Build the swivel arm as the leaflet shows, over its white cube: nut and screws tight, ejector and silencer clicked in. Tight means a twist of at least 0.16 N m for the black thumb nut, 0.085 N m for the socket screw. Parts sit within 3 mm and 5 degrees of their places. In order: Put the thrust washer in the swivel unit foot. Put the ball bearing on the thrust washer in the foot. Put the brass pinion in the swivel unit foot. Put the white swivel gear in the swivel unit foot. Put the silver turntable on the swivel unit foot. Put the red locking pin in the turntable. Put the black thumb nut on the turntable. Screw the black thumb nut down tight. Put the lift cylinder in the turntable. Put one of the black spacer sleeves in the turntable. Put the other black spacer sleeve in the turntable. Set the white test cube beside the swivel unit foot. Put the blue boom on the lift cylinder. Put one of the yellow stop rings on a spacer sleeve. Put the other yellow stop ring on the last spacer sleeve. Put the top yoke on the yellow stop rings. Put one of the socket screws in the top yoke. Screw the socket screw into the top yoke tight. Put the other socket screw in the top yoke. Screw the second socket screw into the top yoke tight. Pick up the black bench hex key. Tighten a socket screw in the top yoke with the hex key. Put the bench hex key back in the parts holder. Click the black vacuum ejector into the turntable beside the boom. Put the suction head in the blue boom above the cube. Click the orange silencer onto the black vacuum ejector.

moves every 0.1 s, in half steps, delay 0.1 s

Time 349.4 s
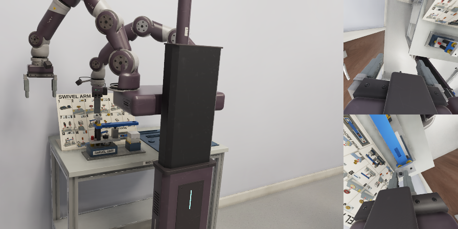C513 R417587601500600500527500404017e467482601 L365565558500600499586500551094e411454554

R588510535500454500500
R599518540500450500500
R600520539500448500500
R600520539501448497500
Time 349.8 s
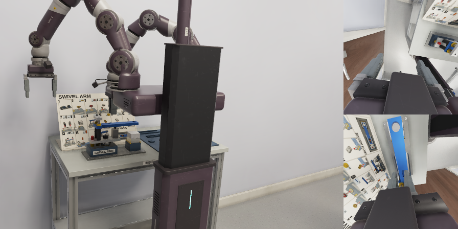C513 R437590609499600499560500420020e475474606 L366565558500600499586500551094e411454554

R600522539501448497500
R600522539500448500500
R600522539500448500500
R600524539502448499500
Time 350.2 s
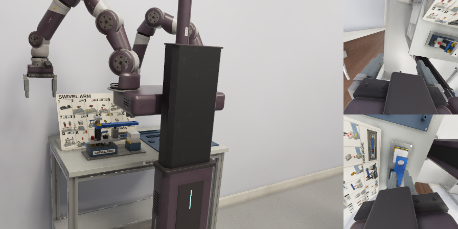C513 R458595618499600499586500449020e481472613 L365565558500600499586500551094e411454554

R600526539501448497500
R600528539499448498500
R596530539500450500500
R596534539500450500500e530528564
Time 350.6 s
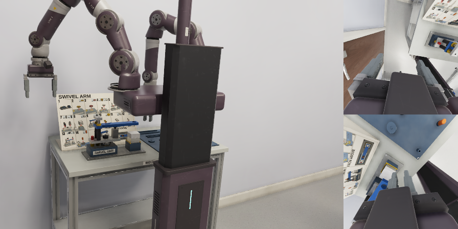C513 R477601626500600500598500481020e484474621 L366565558500600499586500551094e411454554

R594532539502450499500
R597532541502450499500
R600534537501450497500
R598536538502450499500
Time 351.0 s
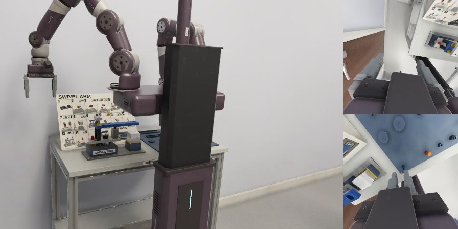C513 R497608635499600499598501519020e493480637 L366565558500600499586500551094e411454554

R596536539504450499500
R598536538503450497500
R596534539503450497500
R596534539501450497500
